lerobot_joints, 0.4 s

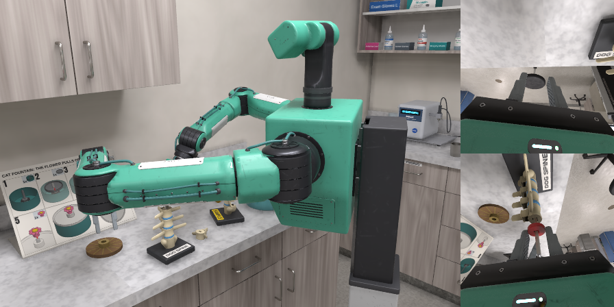R joints 97 30 -103 118 75 -46 27, 517 35 195, 22 53 -82, -92 39 0, 31. L joints 87 27 -94 77 92 -111 -172, 623 205 155, -34 31 -89, -67 -74 0, 38. Torso joints 761. Base. Camera -117 1036 679, 36 -89 -28, -93 -37 -3
{"right_j1.pos": 96.7, "right_j2.pos": 30.5, "right_j3.pos": -102.9, "right_j4.pos": 117.7, "right_j5.pos": 75.3, "right_j6.pos": -46.5, "right_j7.pos": 26.7, "right_grip.pos": 28, "left_j1.pos": 86.8, "left_j2.pos": 26.5, "left_j3.pos": -93.6, "left_j4.pos": 76.7, "left_j5.pos": 92.0, "left_j6.pos": -111.2, "left_j7.pos": -171.6, "left_grip.pos": 34, "t1.pos": 761.4, "forward.pos": 0.0, "left.pos": 0.0, "turn_left.pos": 0.0}

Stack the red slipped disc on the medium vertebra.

{"right_j1.pos": 95.6, "right_j2.pos": 30.4, "right_j3.pos": -103.4, "right_j4.pos": 117.5, "right_j5.pos": 73.7, "right_j6.pos": -46.1, "right_j7.pos": 27.1, "right_grip.pos": 22, "left_j1.pos": 86.8, "left_j2.pos": 26.5, "left_j3.pos": -93.6, "left_j4.pos": 76.7, "left_j5.pos": 92.0, "left_j6.pos": -111.2, "left_j7.pos": -171.6, "left_grip.pos": 34, "t1.pos": 761.4, "forward.pos": 0.0, "left.pos": -0.1, "turn_left.pos": 0.0}
